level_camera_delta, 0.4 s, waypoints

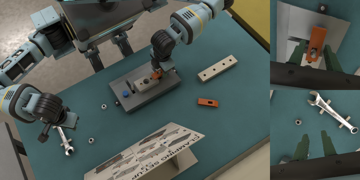R -309 871 270, 0 100 0, -98 0 20, 28. L 59 923 536, 1 100 0, 53 0 -85, 42. Base. Camera 1002, -6 90 43, 100 6 0

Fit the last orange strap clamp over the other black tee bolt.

R500500500 L526446483500511500510
